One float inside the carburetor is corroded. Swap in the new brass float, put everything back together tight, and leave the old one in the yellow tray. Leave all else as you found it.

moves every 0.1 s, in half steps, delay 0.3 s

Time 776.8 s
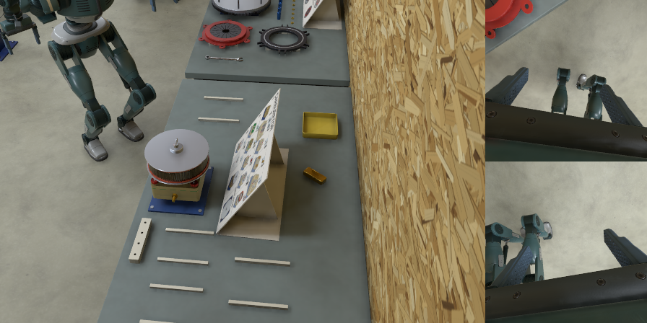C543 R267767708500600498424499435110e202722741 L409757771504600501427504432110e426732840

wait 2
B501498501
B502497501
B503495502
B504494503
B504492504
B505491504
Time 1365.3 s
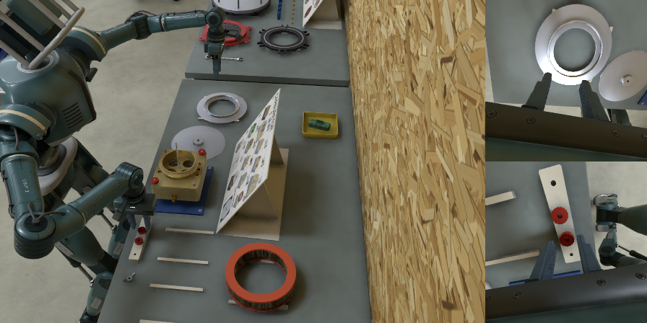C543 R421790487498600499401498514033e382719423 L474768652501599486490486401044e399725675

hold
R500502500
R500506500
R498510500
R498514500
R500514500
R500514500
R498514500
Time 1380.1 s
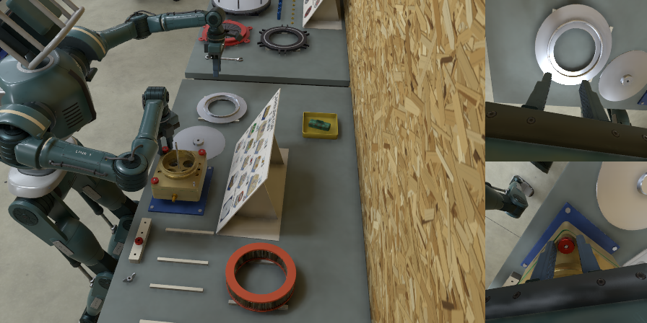C543 R433776554500600502567499574031e425726480 L474768652501599486490486401044e399725675

R500500500500396500500
R500500500502396500500
R500500500502398500500
R500500500500398500500
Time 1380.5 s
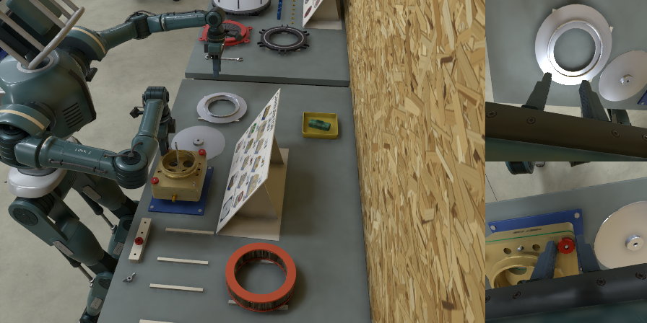C543 R433776555499600501496499600031e426723480 L474768652501599486490486401044e399725675

R500500500500398500500
R500500500500398500500
R500500500500398500500
R500500502500398500500
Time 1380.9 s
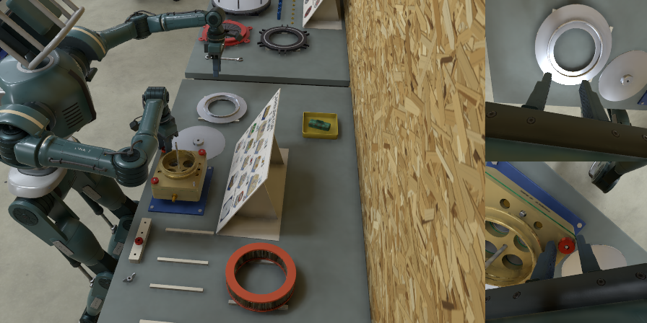C543 R433776556498600500427499568031e426721480 L474768652501599486490486401044e399725675

R500500500500398500500
R500500500500398500500
R500500500500398500500
R500500500500398500500
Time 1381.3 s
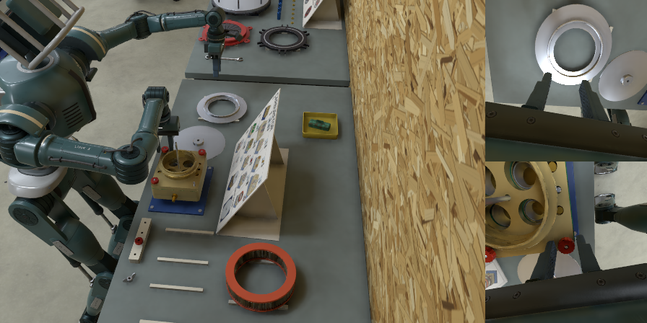C543 R432776556499600499400499496031e426719480 L474768652501599486490486401044e399725675

R500500500500398500500
R500500500500396500500
R500500500500396500500
R500500500500398500500
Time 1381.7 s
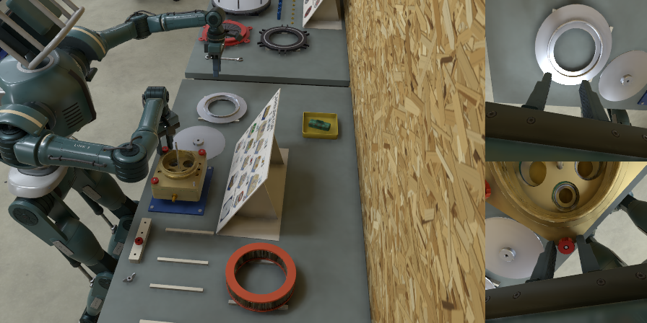C543 R432776556500600498432499427031e426717480 L474768652501599486490486401044e399725675

R500500500500398500500
R500500500500398500500
R500500500500398500500
R500500500500400500500
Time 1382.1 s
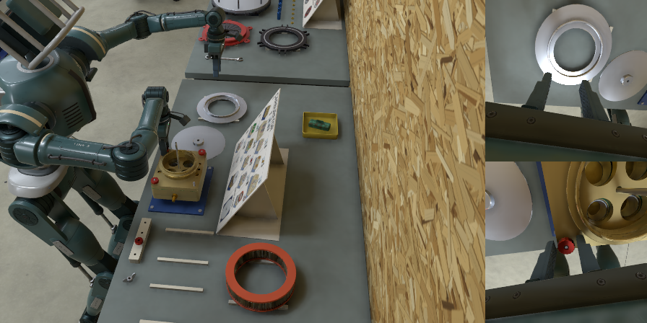C543 R431776555502600499504499400031e426716480 L474768652501599486490486401044e399725675

R500500500500408500500
R500500500498422500500
R500500500498444500500
R500500500500466500500
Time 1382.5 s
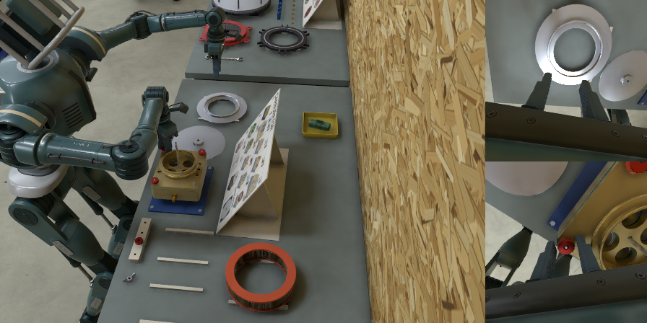C543 R432776555502600500572499431031e426715480 L474768652501599486490486401044e399725675

R502500498500484500500
R502500498500496500500
R500500500
R500500502500502500468
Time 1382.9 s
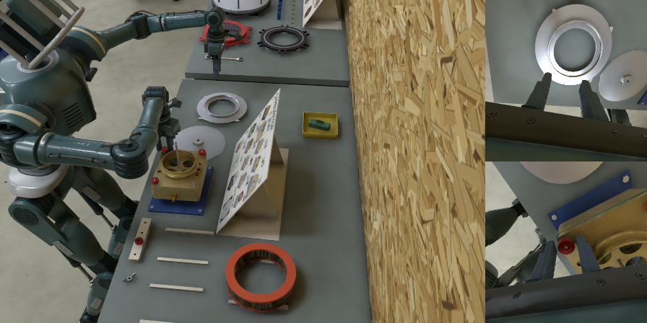C543 R432776554502600501593499462031e427714481 L474768652501599486490486401044e399725675

hold
R500500500500500500500
hold
R502500500500502500500
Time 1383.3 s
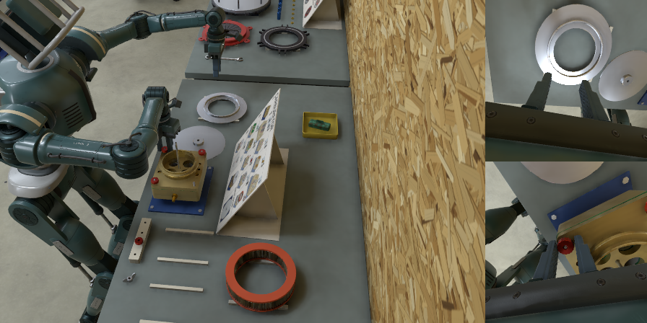C543 R432776554501600500593499463023e427714481 L474768652501599486490486401044e399725675

R502500498500512500500
R502500498500524500500
R500500498500548500500
R500500498500572500500
R500500498500588500500
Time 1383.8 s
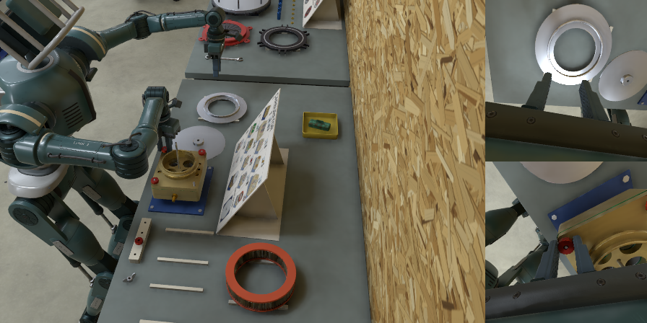C543 R432776554501600500591499459023e427714481 L474768652501599486490486401044e399725675

R500500498500600500500
R500500498500604500500
R500500500500606500500
R500500500500606500500
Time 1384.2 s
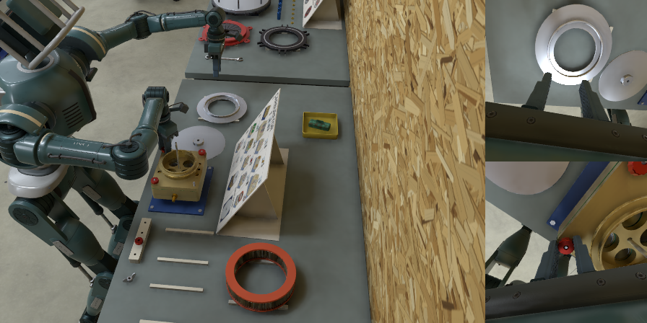C543 R432776555501600500561499421023e426715480 L474768652501599486490486401044e399725675

R500500500500606500500
R500500500500604500500
R500500500500604500500
R500500500500604500500
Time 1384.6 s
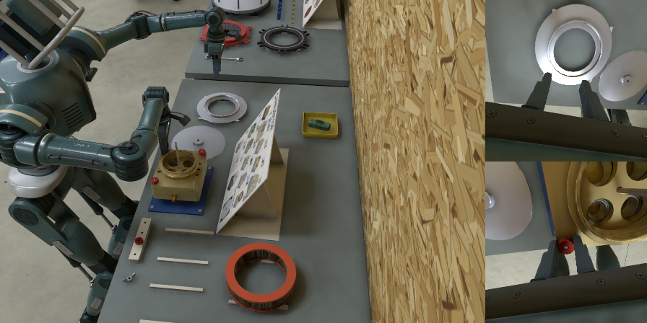C543 R431776555501600499485499401023e426716480 L474768652501599486490486401044e399725675

R500500500500604500500
R500500500500604500500
R500500500500606500500
R500498500500606500500
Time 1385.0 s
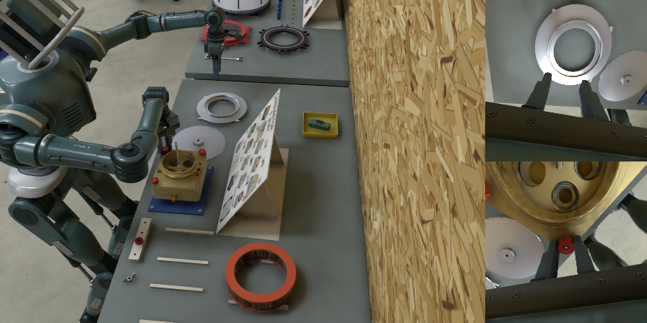C543 R432776556500600499419499442023e426717480 L474768652501599486490486401044e399725675

R500498500500604500500
R500498500500604500500
R500498500500606500500
R500498500500606500500
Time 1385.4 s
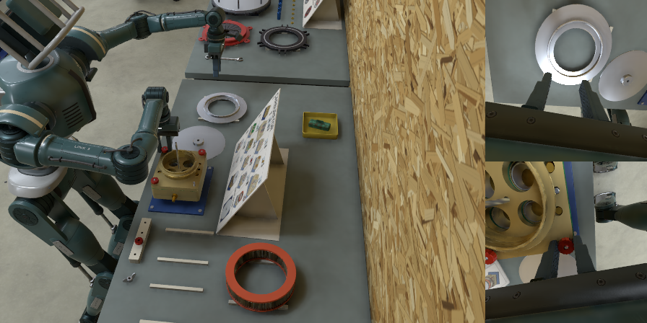C543 R432776556499600499402499518023e426719480 L474768652501599486490486401044e399725675

R500498500500604500500
R500498500500604500500
R500498500500606500500
R500498500500606500500
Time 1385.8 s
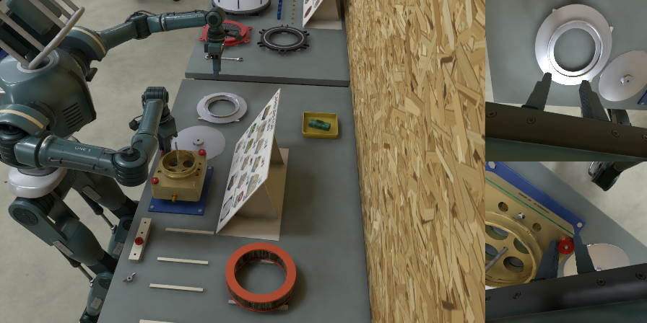C543 R433776556499600500445499583023e426721480 L474768652501599486490486401044e399725675

R502498500500604500500
R502498500500604500500e496518500
R502498500500602500500
R502498500500594500500
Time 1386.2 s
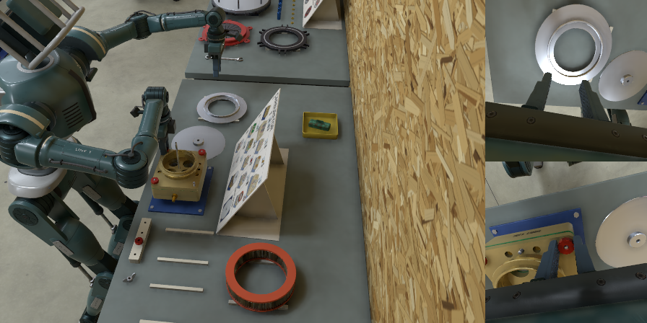C543 R433776555499600501522499598023e426723480 L474768652501599486490486401044e399725675

R502498500500580500500
R502498500500558500500
R502498500500534498515
R502498500500516498509
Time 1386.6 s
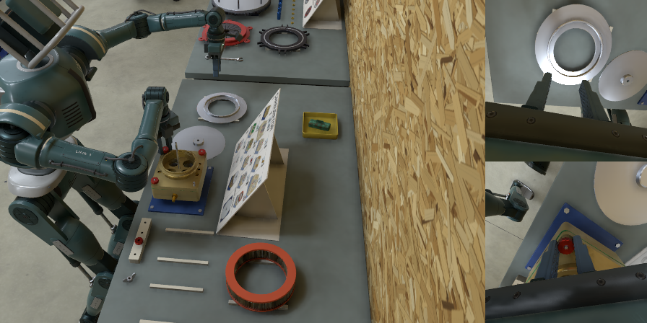C543 R433776554500600501583499555023e425727481 L474768652501599486490486401044e399724675

hold
hold
hold
hold
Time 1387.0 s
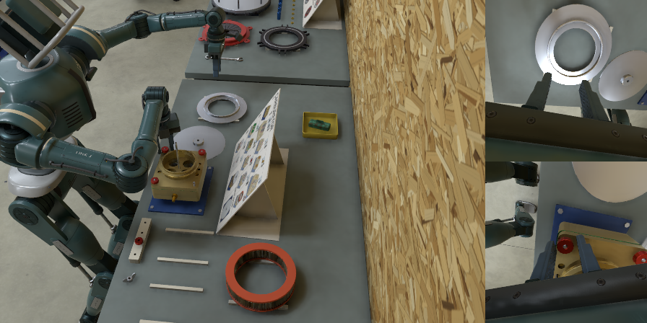C543 R433776554501600501596498527032e425728481 L474768652501599486490486401044e399724675

hold
R498502500500498502500
R498502500500488502500
R500500500500476500500
R502500498500454498500
R500500498500430500500
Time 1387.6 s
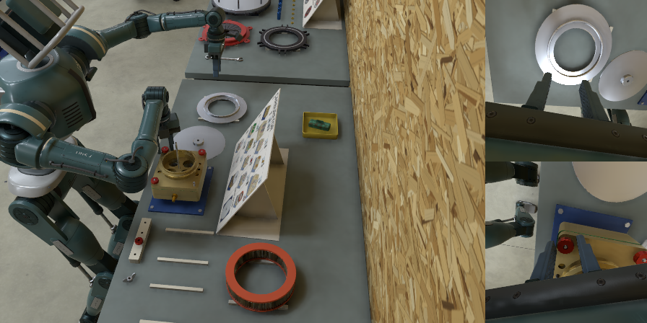C543 R433776554501600501596499528032e425728481 L474768652501599486490486401044e399724675

R500500500500412500500
R500500502500400500500
R500500500500396500500
R500500500500396500500
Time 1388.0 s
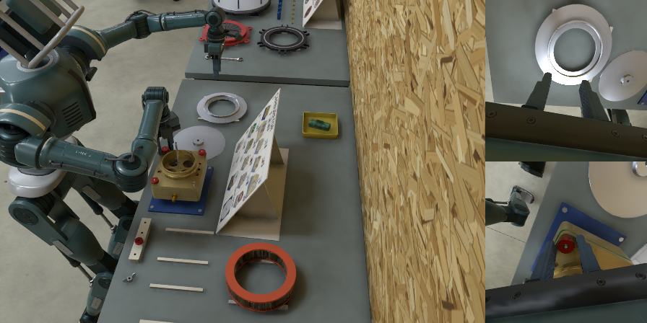C543 R433776554500600501580499559032e425726481 L474768652501599486490486401044e399724675

R500500500500396500500
R500500500500394500500
R500500500500396500500
R500500500500396500500
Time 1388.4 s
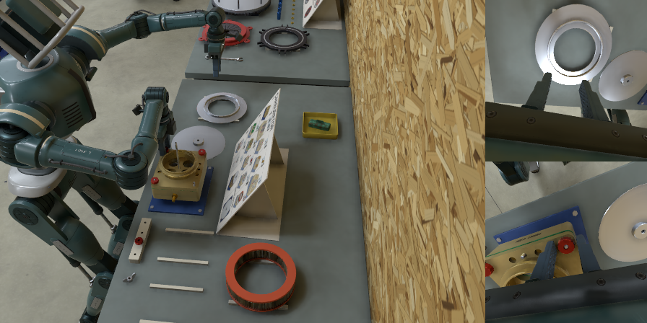C543 R433776555499600501516499599032e425723480 L474768652501599486490486401044e399724675

R500500500500396500500
R500500500500394500500
R500500500500396502500
R500500500500396502500
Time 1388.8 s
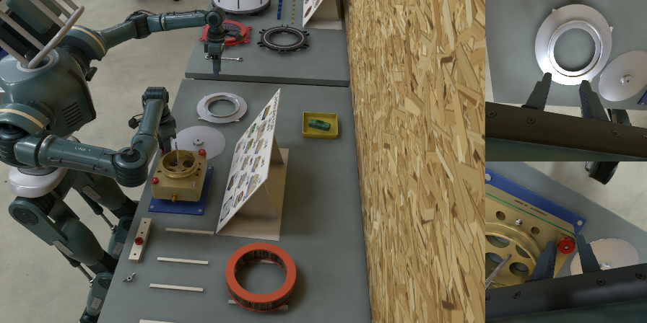C543 R433776556499600500440499580032e426721480 L474768652501599486490486401044e399724675

R500500500500394500500
R500500500500396500500
R500500502500396500500
R500500500500396500500
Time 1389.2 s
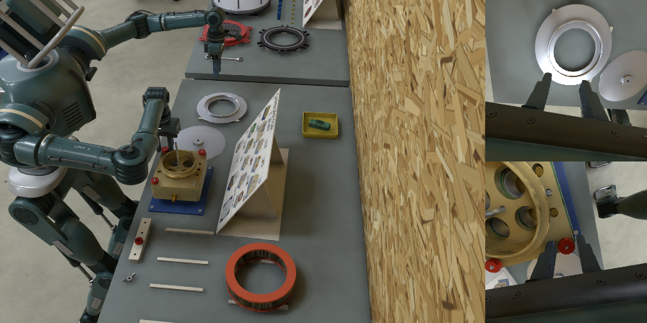C543 R432776556498600499401498512032e426719480 L474768652501599486490486401044e399724675

R500500500500396500500
R500500500500396500500
R500500500500396500500
R500500500500394500500
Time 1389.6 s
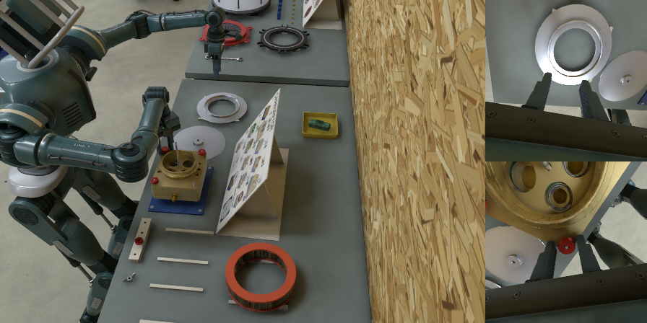C543 R432776556500600498422499437032e426717481 L474768652501599486490486401044e399724675

R500500500500394500500
R500500500500396500500
R500500500500396500500
R500500498500398500500
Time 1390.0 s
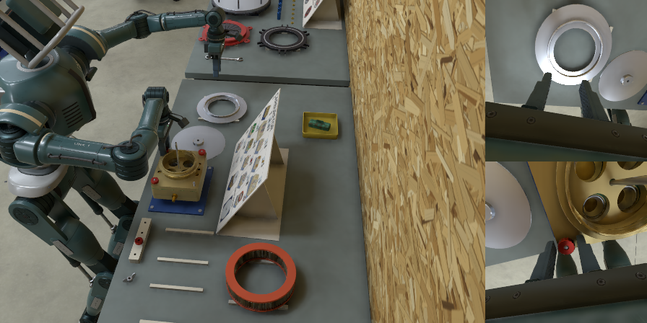C543 R431776555501600499492499400032e426716481 L474768652501599486490486401044e399724675

R500500498500406500500
R500500500500420500500
R500500502500444500500
R500498502500466500500
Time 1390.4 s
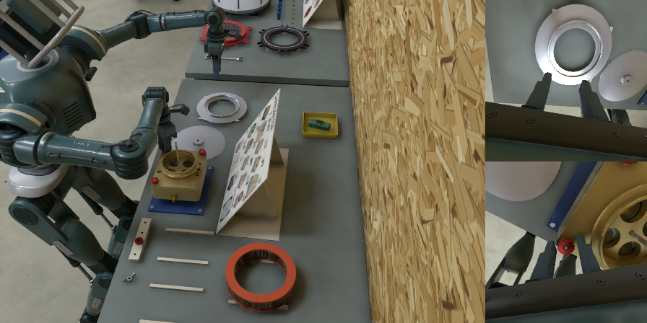C543 R432776554502600500565499424032e426714480 L474768652501599486490486401044e399724675

R500498500500484500500
hold
hold
R500500500500500500468
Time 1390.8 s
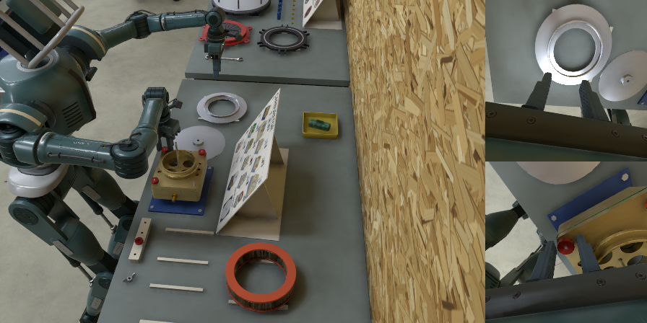C543 R432776554502600501592499461032e426714480 L474768652501599486490486401044e399724675

hold
hold
hold
R500500500500502500500
R502500500500512500500
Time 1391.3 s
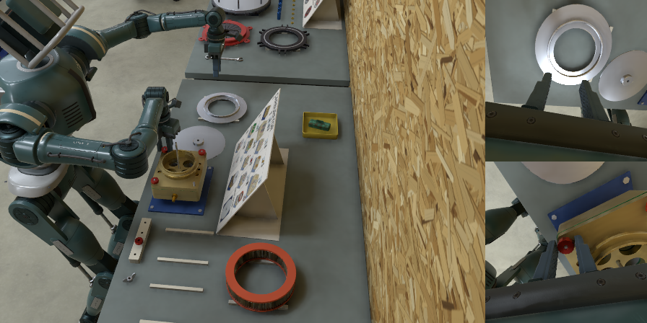C543 R432776554502600501593499463024e426714480 L474768652501599486490486401044e399724675

R502500500500524500500
R502500500498548500500
R502500500500570500500
R502500500500588500500
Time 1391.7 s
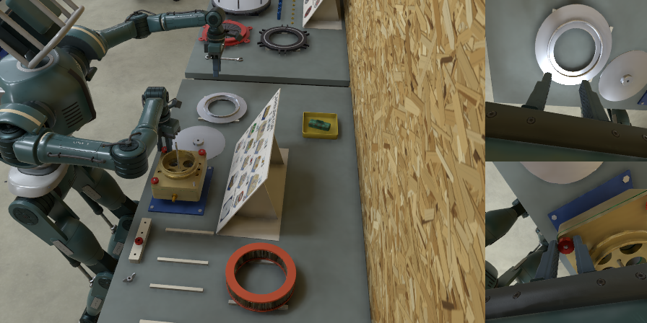C543 R432776554502600501591499459023e426714480 L474768652501599486490486401044e399724675

R502500500500600500500
R502500500500604500500
R502500500500604500500
R500500500500606500500
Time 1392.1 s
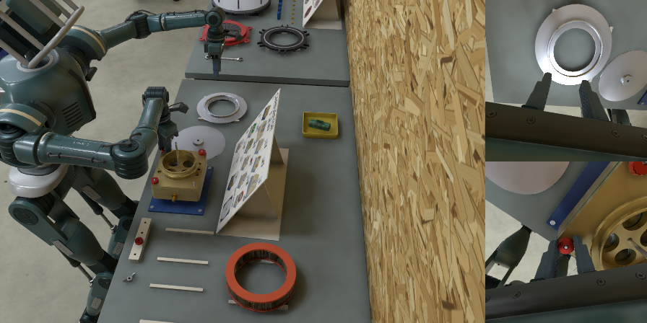C543 R432776555501600500561499421023e426714481 L474768652501599486490486401044e399724675

R500500500500606500500
R500500500500604500500
R500500500500604500500
R500500500500606500500
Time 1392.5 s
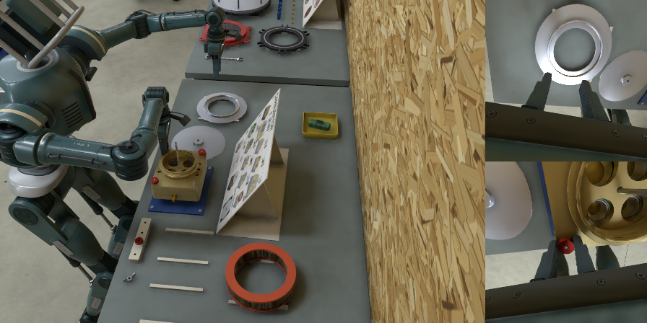C543 R431776555501600499485499401023e426716480 L474768652501599486490486401044e399724675

R500500500500606500500
R500500500500604500500
R500500500500604500500
R502500500500604500500
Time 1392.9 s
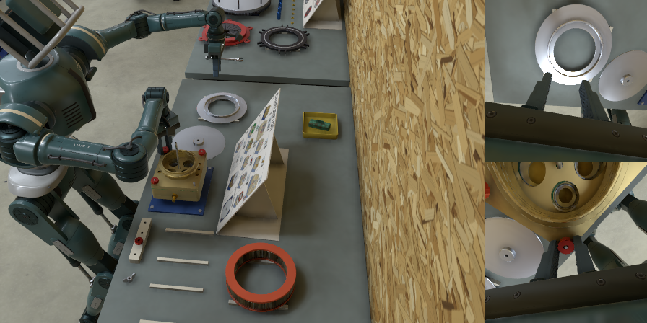C543 R432776556500600499418499442023e426717480 L474768652501599486490486401044e399724675

R502500500500606500500
R502500500500606500500
R500500500500606500500
R500500500500604500500
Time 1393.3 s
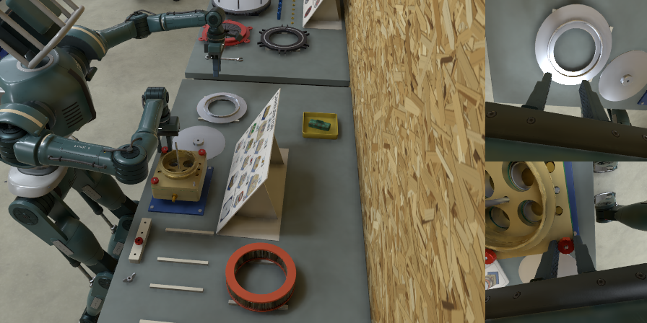C543 R432776556499600499402499518023e426719480 L474768652501599486490486401044e399724675

R500500500500604500500
R500500500500604500500
R500500500500604500500
R500500500500604500500
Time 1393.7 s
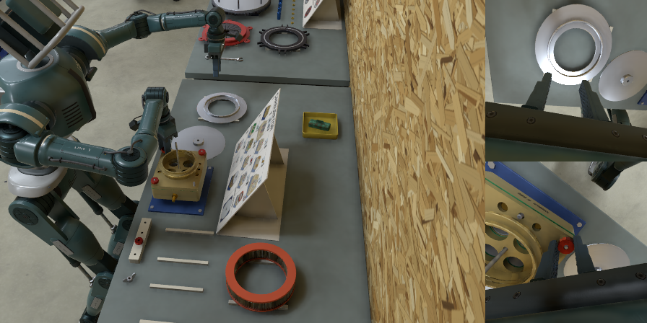C543 R433776556499600500454499589023e426721480 L474768652501599486490486401044e399724675

R500500500500604500500
R500500500500604500500
R500498500500604500500
R500498500500594500500
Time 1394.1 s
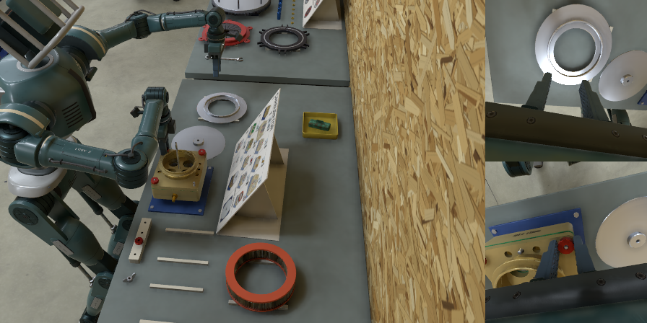C543 R433776555499600501522499598023e425723480 L474768652501599486490486401044e399724675

R500498500500580500500
R500498500500558500500
R500498500500536500514
R500498500500516500508
